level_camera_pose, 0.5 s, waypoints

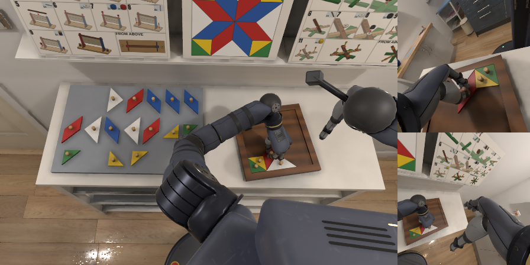R 338 592 312, 0 100 0, 65 0 76, 96, tips 15 -12 123, 21 106 124, 4 106 125, -13 107 122, -28 104 102. L 299 1020 384, 0 100 0, -52 0 85, 5, tips 16 -37 124, 24 -54 125, 7 -60 125, -10 -40 63, -21 -40 56. Base. Camera 1057, 2 91 41, 100 -3 0
R584648328500600500565500576096t500500500i500500500m500500500r500500500l500500500 L575755346500600500448500585005t500500500i500500500m500500500r500500500l500500500 B500500500

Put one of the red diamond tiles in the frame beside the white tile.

L575755345500600500448500586012t500505500i500496500m500496501
